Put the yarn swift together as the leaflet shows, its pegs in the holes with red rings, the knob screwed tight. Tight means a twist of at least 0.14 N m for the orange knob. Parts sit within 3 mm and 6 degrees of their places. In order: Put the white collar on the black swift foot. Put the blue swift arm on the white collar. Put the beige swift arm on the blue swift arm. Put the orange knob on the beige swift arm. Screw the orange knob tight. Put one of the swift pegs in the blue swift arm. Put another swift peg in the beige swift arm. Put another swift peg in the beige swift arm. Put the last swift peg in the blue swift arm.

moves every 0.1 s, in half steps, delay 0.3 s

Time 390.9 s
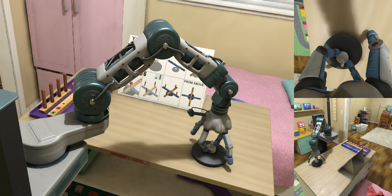C531 R573684473500600500582500557032t500475657i597500656m500526657r403500656e515579462

hold
R502508500
R502510500
R502512500
R502514500
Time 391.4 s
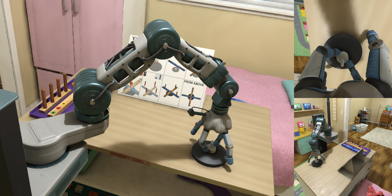C531 R573684473500600500582500557032t500475657i597500656m500526657r403500656e515579462

R500516500
hold
hold
R500514500
hold
R498514500
R498512500
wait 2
R500510498
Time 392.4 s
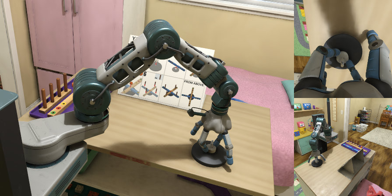C531 R573684473500600500582500557032t500475657i597500656m500526657r403500656e515579462

hold
R500508500
R500506500
R500508498
R500510498
R500512498
R500514498
hold
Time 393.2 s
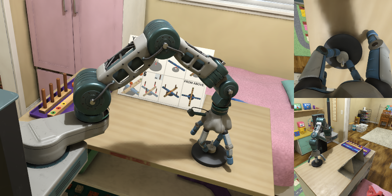C531 R573684473500600500582500557032t500475657i597500656m500526657r403500656e515579462

hold
R502512498
R500510498
hold
R500508500
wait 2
R500506500
Rt500509496m500486493
R500508500
R500512500
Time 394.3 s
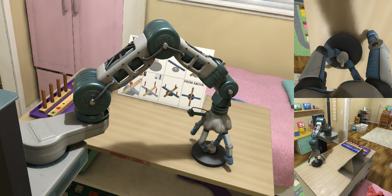C531 R573684473500600500582500557032t500475657i597500656m500526657r403500656e515579462

R500512500
R500514500
hold
R500514500
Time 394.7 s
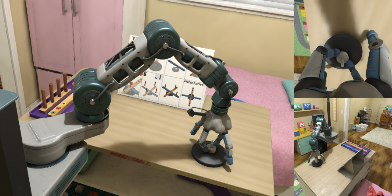C531 R573684473500600500582500557032t500475657i597500656m500526656r403500656e515579462

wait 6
R498512500
hold
hold
R500514502
R500512502
R500508502
R500510504
R502508504
hold
hold
R502510502
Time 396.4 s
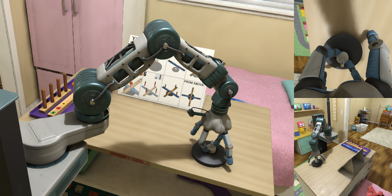C531 R573684473500600500582500557032t500475657i597500656m500526656r403500656e515579462

R500512502
R500512502
R500514500
hold
R500514502
R502512502
R502510500
R500512500
hold
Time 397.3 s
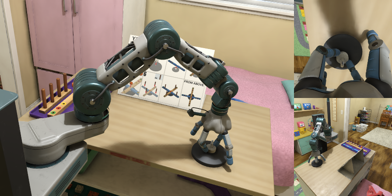C531 R573684473500600500582500557032t500475657i597500656m500526656r403500656e515579462

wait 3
R502512500
R502510498
R504508498
Rm500487495
R502506498
hold
hold
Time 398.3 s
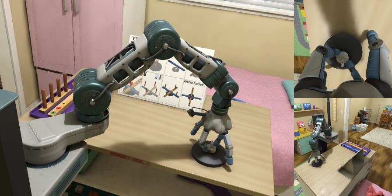C531 R573684473500600500582500557032t500475657i597500656m500526656r403500656e515579462

hold
Rt500502500m500494499
Rt500479507i499500501m500513505r501500501
Rt500456506i497500501m500537507r503500501
Rt500444502i497500502m500555504
Rt500453495i497500501m500554498r503500501
Rt500472494m500536494
Rt500486495m500520494
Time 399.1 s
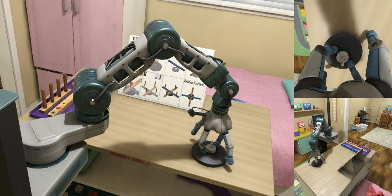C531 R574684473500600500582500557062t500456663i596500656m500537661r404500656e515579462

Rt500495498m500509497
R500502500t500501499i496500500m500500498r504500500
R500498500t500512500i488500500m500489499r513500500
R500498500t500512500i488500500
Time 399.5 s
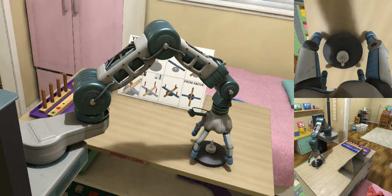C531 R574684473500600500582500557160t500409658i593500657m500589659r406500657e515579462

R498490500t500512500i489500500m500488500r512500500
R498476500t500512500i489500500m500488500r511500500
R496458500500502500500t500512500i489500500m500487500r512500500
R494446502t500512500i489500500m500488500r512500500
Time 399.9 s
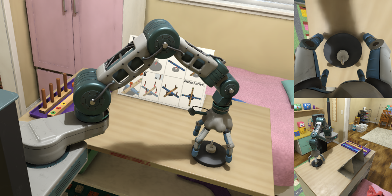C531 R574682473500600500582500557147t500417658i584500658m500583657r416500658e514578462

R476444515500502500500t500512500i489500500m500488500r511500500
R453448531500502500500t500512500i489500500m500488500r511500500
R433462544498502500500t500512500i489500500m500488500r512500500
R421478550498504502500t500512500i489500500m500488500r512500500
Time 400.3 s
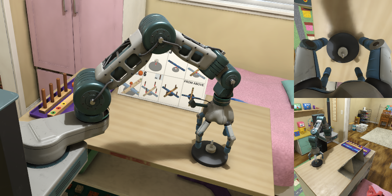C531 R573672473500600500583500556120t500431658i572500658m500570657r429500658e510574461

R417492554t500512500i488500500m500488500r512500500
R415502556500502502500t500512500i488500500m500488500r512500500
R413504556500502500500t500505500i488500500m500489500r512500500
R413500556500504500500t500505500i489500500m500495500r505500500
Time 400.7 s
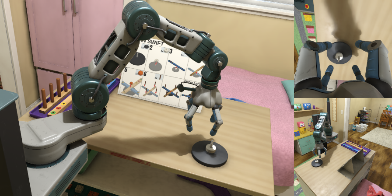C531 R560662481501600500584500555091t500446658i559500658m500556657r443500658e497566465

R411500556i494500500m500495500r506500500
R409502554500502502500i498500499r503500499
R409506554500502502500t500505499i493500498m500491498r509500498
R409508556500504502500t500501500i498500500m500499500r502500500
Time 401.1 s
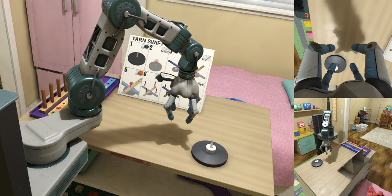C531 R541661493501600500585499553069t500456658i546500658m500544658r455500658e482560470

R410510558
R412512558500502502500
R412512558500502502500t500499500
R410510558500502500500t500499500r499500500
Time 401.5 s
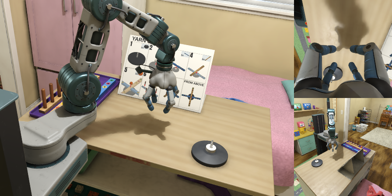C531 R521660505501600500586500551059t500460657i540500657m500539657r461500657e468558474

R410508560500502500500
R408512560500504500500
R412514558
R414514558502502502500
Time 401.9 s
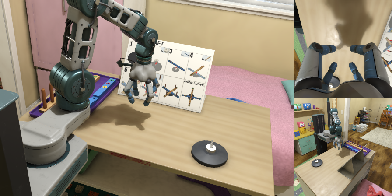C531 R502661518501600499587500549063t500459658i541500658m500541657r459500658e457557478

R418518558502502502500
R420522558500502500500
R418524560500502500500
R418526560
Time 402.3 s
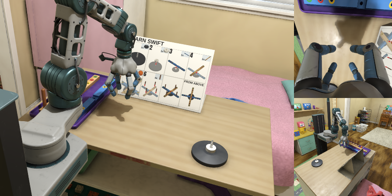C531 R483662531501600499588500547063t500459658i541500658m500541657r459500658e448557482

R422530556502504500500
R431534552
R443542545
R455548537500502500500
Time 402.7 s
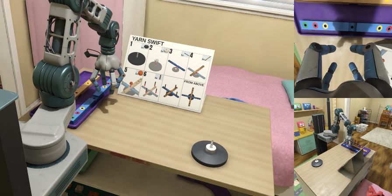C531 R466665543500600499589500546063t500459658i541500658m500541657r459500658e442559490

R467546529
R475540523
R486530516502500502500
R492520510
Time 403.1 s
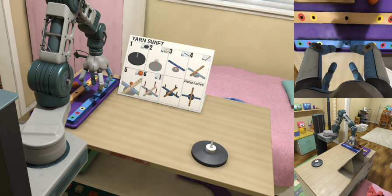C531 R453673553501600499590500543063t500459658i541500658m500541657r459500658e437563500

R498514504
hold
hold
hold
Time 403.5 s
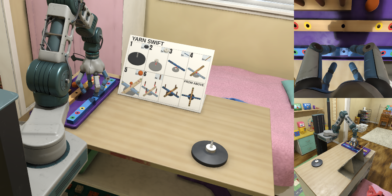C531 R449678557500600499590500543063t500459658i541500658m500541657r459500658e436565505

hold
R502518500
R502530502500502500500
R504536502
R504534502
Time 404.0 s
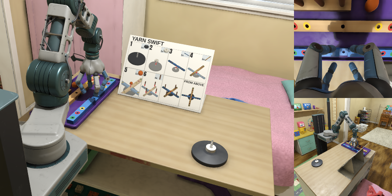C531 R449678557500600500590500543063t500459658i541500658m500541657r459500658e436566505

R504524500
hold
hold
hold
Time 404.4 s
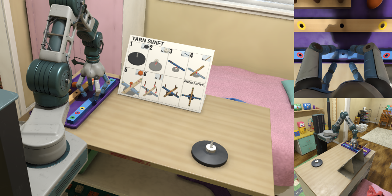C531 R450683558500600499591500542063t500459658i541500658m500541657r459500658e438568508

R500510500
R498512500
R498514502
R500514500
R500512500
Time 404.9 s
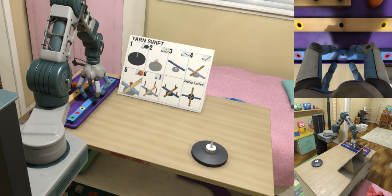C531 R450684558500600500591500542063t500459658i541500658m500541657r459500658e438568509

R498510502
R496510502
R496512502
R498512500
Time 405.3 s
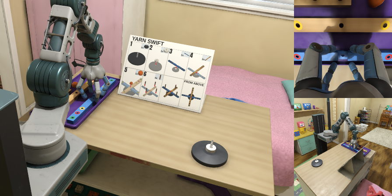C531 R450685558500600500591500542063t500459658i541500658m500541657r459500658e438569510

R498512500
R496512500
R494514500
R494514500
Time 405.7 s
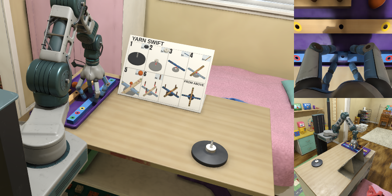C531 R449686558500600500591500542063t500459658i541500658m500541657r459500658e437569510

R494514502
R496512502
hold
R498510500
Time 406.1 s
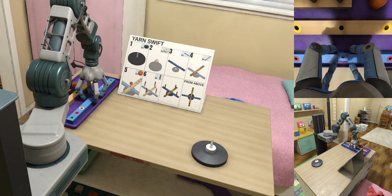C531 R448687558500600500591500542064t500459658i541500658m500542658r458500658e437570511

hold
Rr501500500
hold
hold
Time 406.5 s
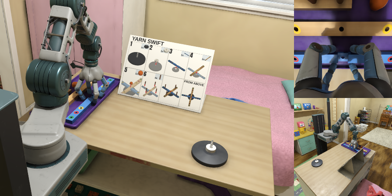C531 R448688558500600500591500542064t500459658i541500658m500542658r458500658e437570511

hold
R500510502
R498512502
R498512502
R498510502
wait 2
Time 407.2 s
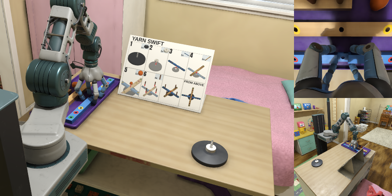C531 R447688559500600500591500542064t500459658i541500658m500542658r458500658e437570512

Rt500505500i494500500m500495500
hold
Rt500505500m500499500
Rt500505500i494500500
Rt500505500i495500500
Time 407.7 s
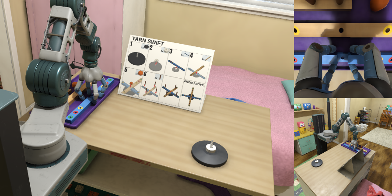C531 R447688559500600500591500542060t500461658i539500658m500540658r459500658e437571512

Rt500505500i495500500
Rt500505500i494500500
Rt500505500i495500500
Rt500505500i499500500
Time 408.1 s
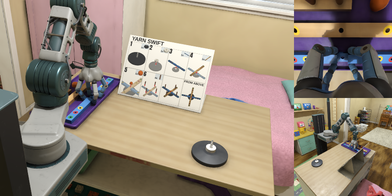C531 R447688559500600500591500542054t500467658i532500658m500540658r459500658e437571512

Rt500501499i498500499m500498499r502500499
Rt500507497i487500495m500485496r514500497
Rt500514493i475500488m500474490r525500491
Rt500519491i470500484m500468487r531500487
Rm500470487r529500488
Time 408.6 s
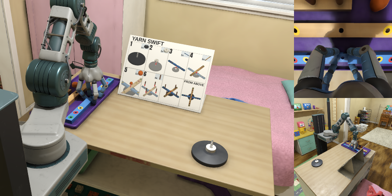C531 R447688559500600500591500542049t500472657i529500658m500540657r459500657e437571512

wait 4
R500502500
R502498498
R500492498
R500484498
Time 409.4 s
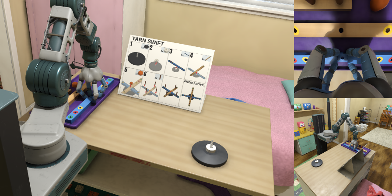C531 R447689559500600500591500542044t500474656i526500657m500537657r463500657e437571512

R498474498
R500470498
R500484498
R502500500
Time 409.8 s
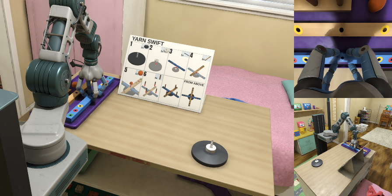C531 R447685559500600500591500542044t500474656i526500657m500537657r463500657e436569510

hold
hold
R506492494500492500500
R516478486500482500500
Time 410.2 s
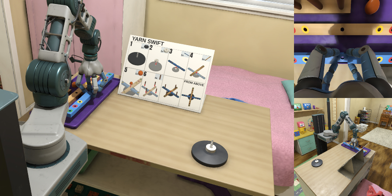C531 R447680558500600500591500542044t500474656i526500657m500537657r463500657e436567507

R527474477500478500500
R537478469500476500500
R543484467500472500500
R545488465500472500500
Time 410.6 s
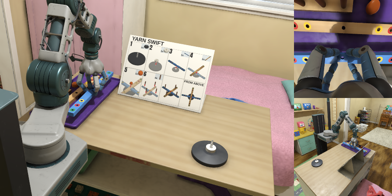C531 R449677557500600500588500548044t500474656i526500657m500537657r463500657e436565505

R547494461500472500500
R547498459498470500500
R547500459498470500500
R547500459500472500500
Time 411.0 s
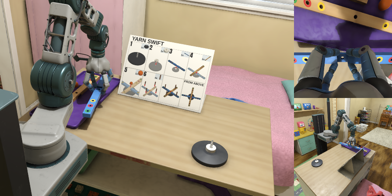C531 R457672550500600500576500564044t500474656i526500657m500537657r463500657e441561497

R551500455500472500500
R555502453498472500500
R555504457498472500500t500516492m501471487
R551502461500470500500m501471487
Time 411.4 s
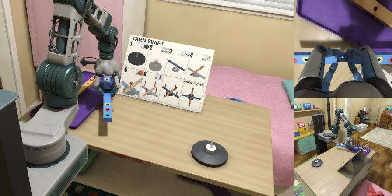C531 R467670541500600500560500580044t500474656i526500657m500537657r463500657e446559491

R551500461500470500500m501471487
R555500463500472498500t500516493m501471487
R555502463500472498500m502471487
R553500461498472500500m502471487
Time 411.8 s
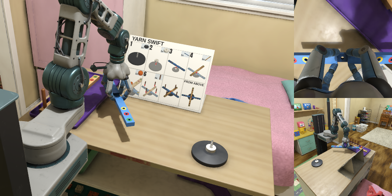C531 R479669532500600500541500591044t500474656i526500657m500537657r463500657e452558485

R551498463498470500500m502471487
R551498467500470500500m502471487
R553500467500472500500m502471487
R555502465500472500500m502471487
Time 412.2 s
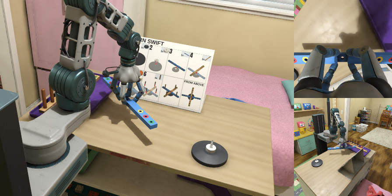C531 R490668524500600500520500598044t500474656i526500657m500537657r463500657e457557480

R557502465500472498500m502471487
R557502465500472498500m502471487
R555500465500472500500m502471487
R557498465500472500500m502471487
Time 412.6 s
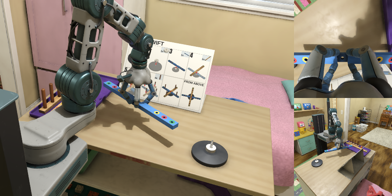C531 R502666516500600500498500600044t500474656i526500657m500537657r463500657e464557475

R561498464498480500500m502471487
R567500460498488498500m502471487
R571502454m502471487
R573502452m502471487
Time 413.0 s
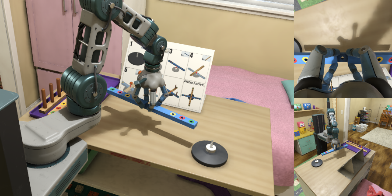C531 R514665509500600500477499597044t500474656i526500657m500537657r463500657e470557471

R573504456502500500500m502471487r528500488
R573504460m502471487
R573504460m502471487
R573504458m502471487
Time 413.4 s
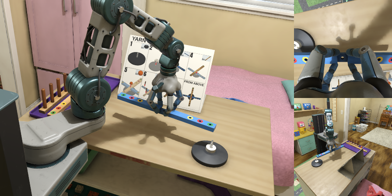C531 R529663499500600500471500596044t500474656i526500657m500536657r463500657e479558467

R575504458m502471487
R575504458m502471487
R569504458m503471487
R561504458m503471487
